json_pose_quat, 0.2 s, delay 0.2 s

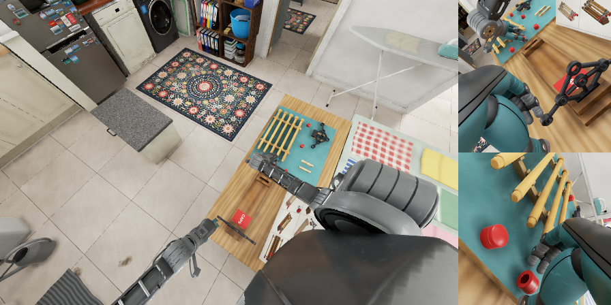R 216 -476 891, -51 -9 -86, 16 -99 1, 38, tips 15 20 124, 24 75 125, 6 73 125, -10 40 66. L 244 34 1018, 0 0 -100, 1 100 0, 28, tips 15 -25 125, 24 -68 125, 6 -68 125, -10 -40 66. Base. Camera 200 -45 1799, 28 -31 -91, -74 -67 0
{"right": {"position": [0.216, -0.476, 0.891], "rotation": [0.024, 0.960, 0.078, -0.267], "gripper": 0.038, "thumb": [0.015, 0.020, 0.124], "index": [0.024, 0.075, 0.125], "middle": [0.006, 0.073, 0.125], "ring": [-0.010, 0.040, 0.066]}, "left": {"position": [0.244, 0.034, 1.018], "rotation": [0.001, -0.005, -1.000, -0.001], "gripper": 0.028, "thumb": [0.015, -0.025, 0.125], "index": [0.024, -0.068, 0.125], "middle": [0.006, -0.068, 0.125], "ring": [-0.010, -0.040, 0.066]}, "base": [0.000, 0.000, 0.000]}

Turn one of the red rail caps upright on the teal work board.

{"right": {"position": [0.214, -0.477, 0.890], "rotation": [0.001, 0.997, 0.081, -0.016], "gripper": 0.040, "thumb": [0.016, 0.020, 0.124], "index": [0.025, 0.077, 0.126]}, "left": {"position": [0.245, 0.035, 1.018], "rotation": [0.000, -0.005, -1.000, -0.001], "middle": [0.006, -0.067, 0.125], "ring": [-0.010, -0.041, 0.066]}}
